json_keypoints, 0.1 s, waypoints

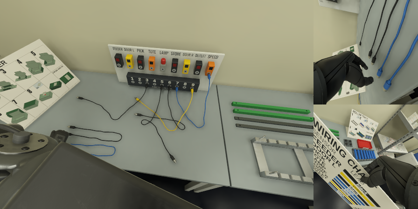R 287 -726 1273, -16 11 -98, 83 -52 -19, 0, tips 12 33 104, 18 43 105, 3 43 104, -11 41 102, -23 41 92. L 159 539 905, -17 64 -75, -96 -29 -3, 14, tips 13 -21 104, 13 -58 105, 5 -37 62, -8 -33 55, -18 -32 50. Base. Head 23 54. Camera 118 27 1532, 53 23 -81, 39 -92 0
{"right": {"points": [306.2, -739.1, 1390.6, 278.9, -721.0, 1274.8, 295.5, -731.4, 1270.9], "thumb": [12.3, 33.4, 103.9], "index": [18.4, 43.5, 105.0], "middle": [3.0, 42.5, 103.9], "ring": [-10.7, 40.6, 102.1], "little": [-23.3, 41.2, 91.7]}, "left": {"points": [179.3, 462.8, 994.8, 142.8, 534.3, 904.0, 175.0, 544.2, 905.1], "thumb": [12.8, -20.9, 104.3], "index": [12.9, -57.8, 105.0], "middle": [5.2, -36.7, 62.4], "ring": [-8.0, -33.3, 55.3], "little": [-17.9, -32.3, 50.0]}, "base": [0.0, 0.0, 0.000], "head": [0.400, 0.951]}

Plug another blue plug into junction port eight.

{"right": {"points": [306.3, -739.5, 1391.4, 278.5, -721.1, 1275.7, 296.0, -732.0, 1271.7], "thumb": [12.9, 63.5, 86.9], "index": [15.2, 23.6, 94.0], "middle": [4.1, 38.0, 101.6], "ring": [-9.6, 36.0, 100.2], "little": [-22.3, 40.9, 91.6]}, "left": {"points": [178.9, 470.4, 975.1, 142.6, 542.1, 884.3, 175.5, 551.9, 885.4], "thumb": [12.8, -20.5, 104.0], "index": [13.1, -58.2, 105.4], "ring": [-8.0, -33.1, 54.7], "little": [-17.4, -32.2, 49.4]}, "base": [0.0, 0.2, 0.000]}
